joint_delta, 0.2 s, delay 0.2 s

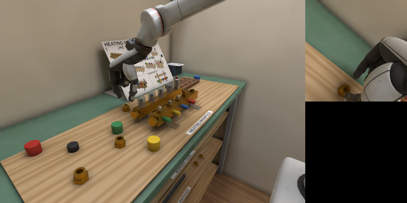R joints -9 15 95 -7 38 -14, 710 127 77, 0 0 -100, 98 19 0, 22, tips 21 36 177, 21 97 178, 9 62 105, -14 57 93, -31 56 85. Torso joints 325. Base. Camera 209 499 321, 63 -66 -41, -73 -68 -2

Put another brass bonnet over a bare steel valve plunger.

R502515521518458504499t500500500i501498500m500500500r500500500l500500500 B500500500
